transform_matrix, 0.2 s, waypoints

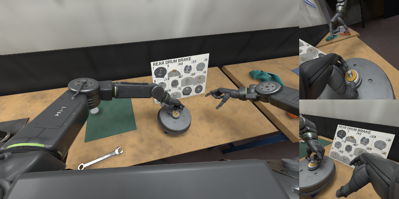R 421 -365 190, -17 53 -83, 95 31 0, 51, tips 13 -4 105, 13 82 105, 5 37 63, -8 34 55, -18 32 50. L 394 -175 115, -41 -17 -90, -29 96 -5, 26, tips 13 -13 91, 13 -65 92, 5 -37 62, -8 -34 55, -18 -33 50. Base. Head -3 54. Camera 126 -6 643, 58 -3 -81, -5 -100 0
right matrix: -0.260 0.951 -0.171 0.421 0.789 0.311 0.530 -0.365 0.557 0.003 -0.831 0.190; gripper: 0.051; thumb: 0.013 -0.004 0.105; index: 0.013 0.082 0.105; middle: 0.005 0.037 0.063; ring: -0.008 0.034 0.055; little: -0.018 0.032 0.050
left matrix: -0.868 -0.286 -0.406 0.394 -0.236 0.957 -0.168 -0.175 0.436 -0.051 -0.898 0.115; gripper: 0.026; thumb: 0.013 -0.013 0.091; index: 0.013 -0.065 0.092; middle: 0.005 -0.037 0.062; ring: -0.008 -0.034 0.055; little: -0.018 -0.033 0.050
base: 0.000 0.000 0.000
head: -0.051 0.950

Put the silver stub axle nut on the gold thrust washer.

right matrix: -0.260 0.951 -0.171 0.420 0.790 0.311 0.529 -0.365 0.556 0.003 -0.831 0.190; gripper: 0.050; index: 0.013 0.082 0.106; middle: 0.005 0.037 0.062
left matrix: -0.868 -0.285 -0.406 0.394 -0.235 0.957 -0.169 -0.176 0.437 -0.051 -0.898 0.144; index: 0.013 -0.066 0.092; little: -0.017 -0.033 0.050
